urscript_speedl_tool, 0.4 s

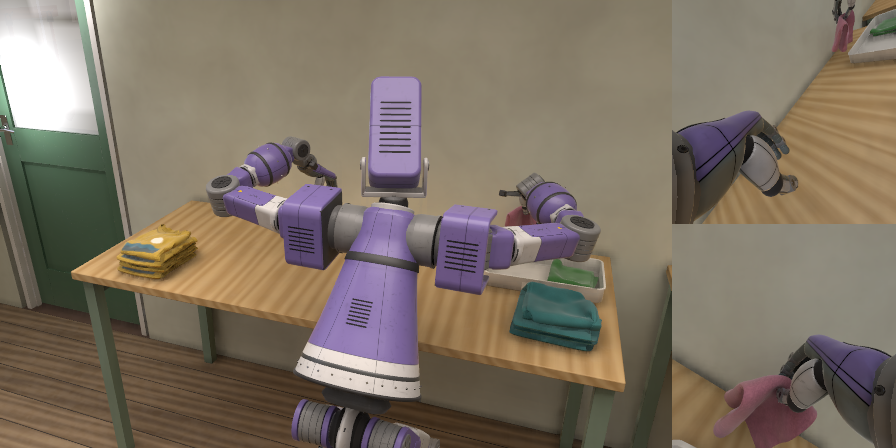R 609 709 1745, 14 92 37, 33 -40 86, 6, tips 13 40 122, 21 61 125, 4 61 125, -13 57 122. L -43 677 1770, 0 100 0, -74 0 -67, 34, tips 15 -22 125, 21 -71 125, 4 -71 125, -13 -72 122. Base. Camera 879, -1 39 92, 100 1 0

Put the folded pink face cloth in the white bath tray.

speedl(in_tool([-0.015, -0.026, 0.031, -0.01, -0.03, 0.06]), a=5) # right
rq_move(255) # right
set_thumb([0.000, 0.000, 0.000]) # right
set_index([0.000, 0.000, 0.000]) # right
set_middle([0.000, 0.000, 0.000]) # right
set_ring([0.000, 0.000, 0.000]) # right
speedl(in_tool([0.000, 0.000, 0.000, 0.00, 0.00, 0.00]), a=5) # left
rq_move(165) # left
set_thumb([0.000, 0.000, 0.000]) # left
set_index([0.000, 0.000, 0.000]) # left
set_middle([0.000, 0.000, 0.000]) # left
set_ring([0.000, 0.000, 0.000]) # left
set_base([0.000, 0.000, 0.000])
